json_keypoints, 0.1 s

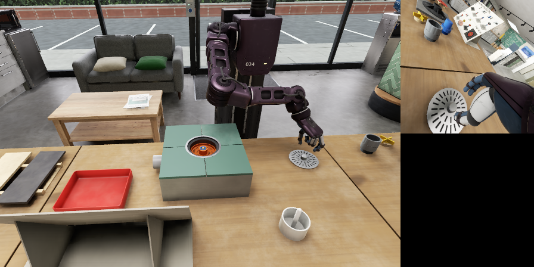R 417 140 60, 0 0 -100, 75 66 0, 43, tips 13 11 104, 20 67 105, 5 67 105, -8 34 55, -18 33 50. Base. Camera 1027 -313 567, -82 6 -57, 8 100 -1
{"arm": {"points": [416.7, 139.7, 180.1, 393.4, 118.7, 60.0, 441.1, 160.4, 60.2], "thumb": [12.6, 11.3, 104.3], "index": [20.3, 67.1, 105.1], "middle": [5.5, 67.5, 105.0], "ring": [-8.4, 34.2, 55.4], "little": [-17.9, 33.1, 49.6]}, "base": [0.0, 0.0, 0.000]}

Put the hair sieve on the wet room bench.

{"arm": {"points": [417.3, 132.6, 187.4, 392.4, 110.5, 67.3, 443.0, 154.4, 67.5], "thumb": [12.6, 9.3, 104.3], "index": [20.3, 69.1, 105.0], "middle": [5.5, 69.4, 105.0], "ring": [-8.4, 34.2, 54.7], "little": [-17.4, 33.1, 49.2]}, "base": [0.0, -0.2, 0.000]}
